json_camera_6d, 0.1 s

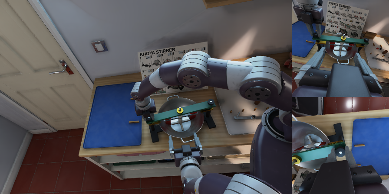R 16 106 883, 18 57 80, -98 21 7, 30. L 158 177 724, 2 -51 86, 98 -15 -11, 94. Base. Camera 937, -18 -57 -80
{"right": {"position": [0.016, 0.106, 0.883], "rotation": [0.124, 0.794, -0.596, -0.976, 0.207, 0.072], "gripper": 0.030}, "left": {"position": [0.158, 0.177, 0.724], "rotation": [-0.180, -0.847, -0.501, 0.983, -0.145, -0.109], "gripper": 0.094}, "base": [0.000, 0.000, 0.000]}

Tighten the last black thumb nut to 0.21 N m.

{"right": {"position": [0.016, 0.107, 0.884], "rotation": [-0.259, 0.811, -0.524, -0.949, -0.112, 0.296], "gripper": 0.024}, "left": {"position": [0.158, 0.177, 0.725], "rotation": [-0.180, -0.847, -0.501, 0.983, -0.145, -0.109], "gripper": 0.094}, "base": [0.000, 0.000, 0.000]}
